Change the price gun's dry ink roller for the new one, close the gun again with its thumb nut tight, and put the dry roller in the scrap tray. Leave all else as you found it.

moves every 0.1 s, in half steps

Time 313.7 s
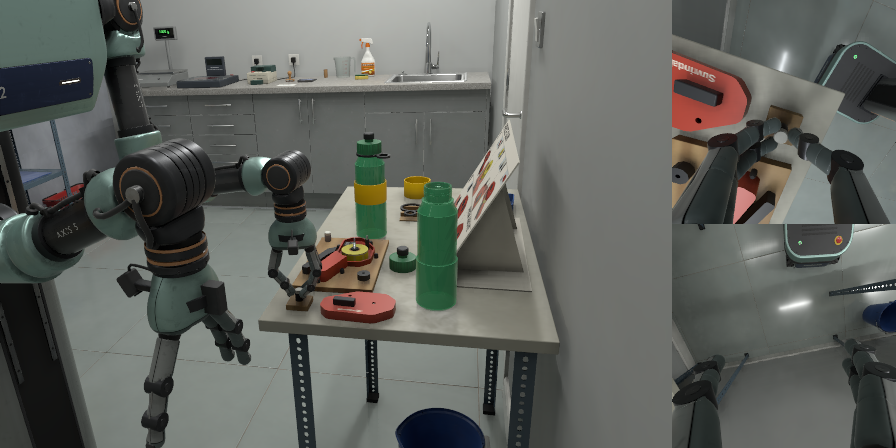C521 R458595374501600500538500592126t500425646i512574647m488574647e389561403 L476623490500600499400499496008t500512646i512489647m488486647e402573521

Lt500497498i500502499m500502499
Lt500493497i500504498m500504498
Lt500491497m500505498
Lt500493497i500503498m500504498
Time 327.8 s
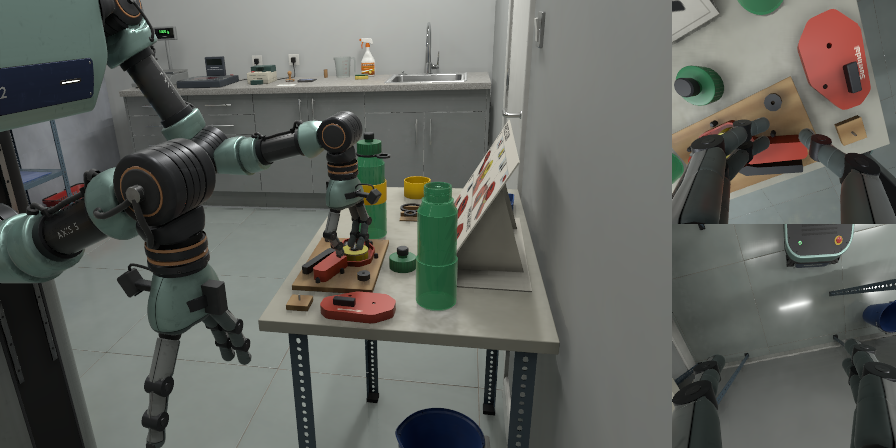C521 R458595374501600499538500592126t500425646i512574647m488574647e389561403 L503610507502600500437501422032t500525645i512476647m488477647e427566537

L496500435499464502500
L495500434498464499500
L494502436498464499500
L494504439499466502500
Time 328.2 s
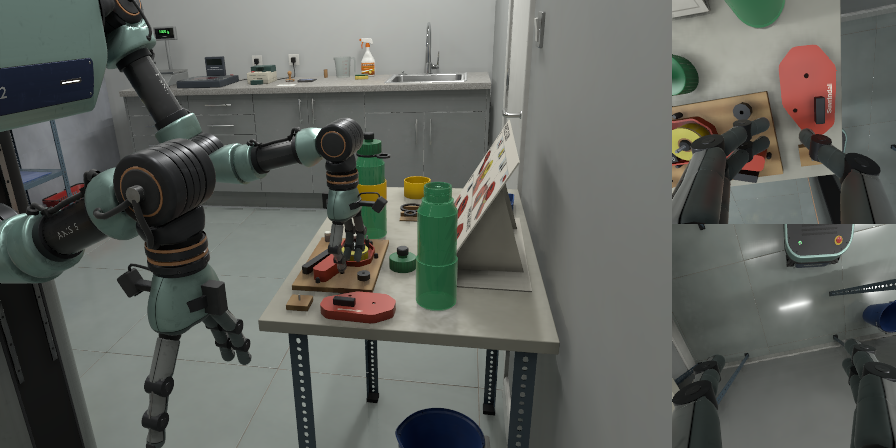C521 R458595374501600499538500592126t500425646i512574647m488574647e389561403 L502611493501600500461500408032t500525645i512476647m488477647e427566524

L493512445499472502500
L493520449498480499500
L489526459
L489522471500498500500
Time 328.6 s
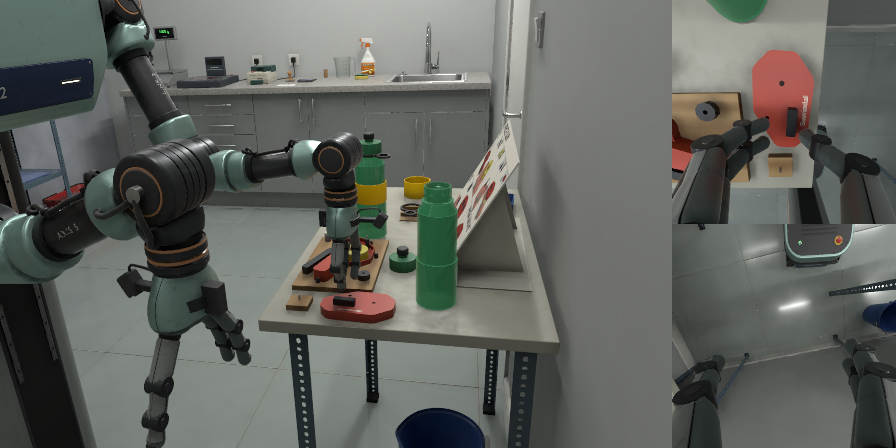C521 R458595374501600499538500592126t500425646i512574647m488574647e389561403 L500616483501600499472499404032t500525645i512476647m488477647e426565514

L494516483
L497508489
L498504496
hold
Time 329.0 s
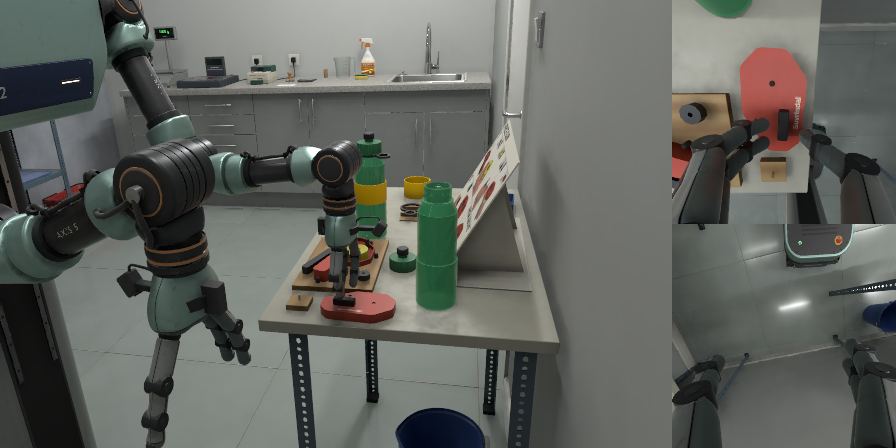C521 R458595374501600500538500592126t500425646i512574647m488574647e389561403 L500618481500600499472499404032t500525645i512476647m488477647e425565512

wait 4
L501498503
hold
L499498502
hold
hold
L497500501t500498500i500501500m500502500
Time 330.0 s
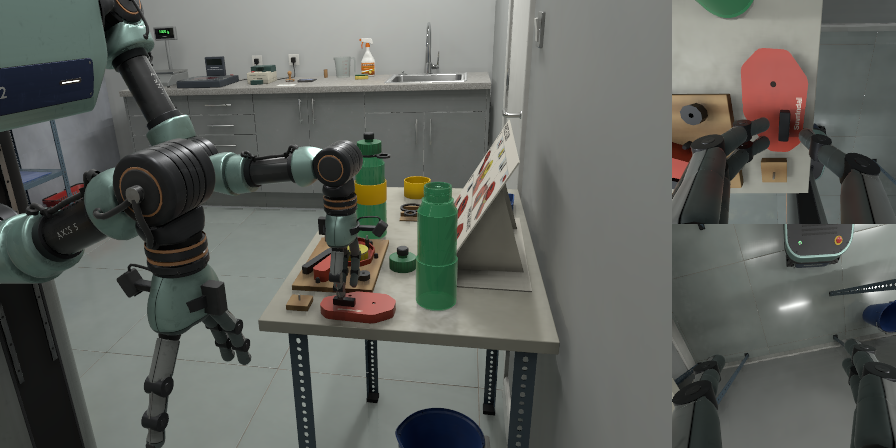C521 R458595374501600499538500592126t500425646i512574647m488574647e389561403 L500618481500600499472499404032t500525645i512476647m488477647e425565512

L499506502t500495499i500504499m500505499
L499510502t500499500i500501500m500502500
L499510502t500499500m500501500
L499510502500498500500t500499500i500501500m500502500
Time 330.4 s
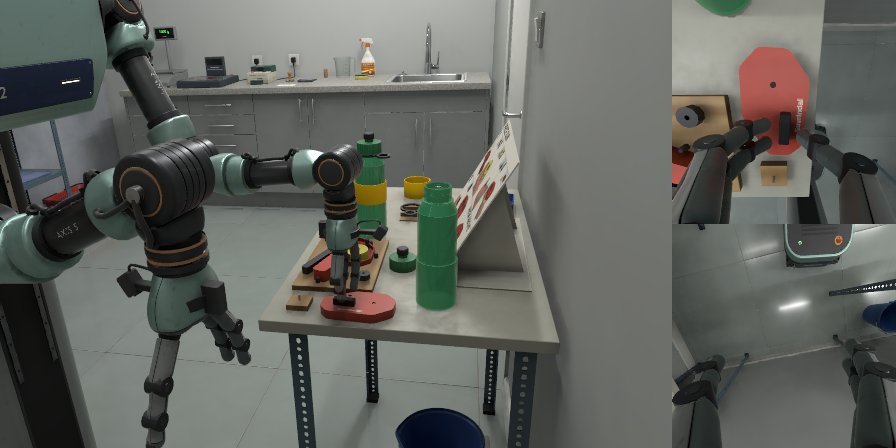C521 R458595374501600499538500592126t500425646i512574647m488574647e389561403 L500620481500600499472499404027t500523645i512478646m488479647e425565512

L499510502t500499500m500500499
L500508500t500498499m500502499
L500508500t500500501i500501500m500499500
L500508500
